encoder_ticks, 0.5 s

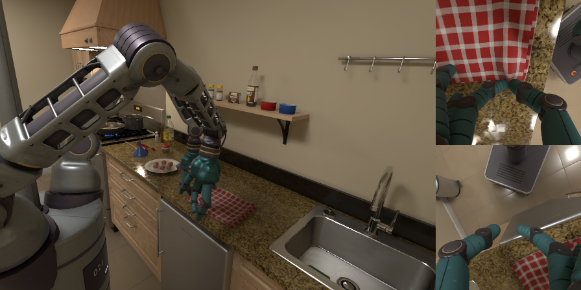R joints -31 52 15 95 -30 66 -44, 486 195 116, -15 -19 -97, -35 93 -13, 35, tips 0 -33 232, 37 164 207, 0 31 235, -37 161 210. L joints 27 18 -7 125 -31 29 41, 441 493 43, 0 1 -100, -67 -74 0, 0, tips 0 15 232, 37 -125 232, 0 -13 235, -37 -125 232. Torso joints 144. Camera 541 -620 669, 2 95 -31, 100 0 7
1690,2645,2218,3133,1705,2802,1544,35,0,-33,232,37,164,207,0,31,235,-37,161,210,2355,2252,1966,3472,1690,2379,2514,0,0,15,232,37,-125,232,0,-13,235,-37,-125,232,144

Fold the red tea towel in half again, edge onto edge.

1619,2743,2205,3069,1703,2805,1620,35,0,-33,232,37,164,207,0,31,235,-37,165,206,2355,2251,1966,3473,1689,2379,2515,0,0,4,228,37,-125,232,0,3,228,-37,-125,232,144
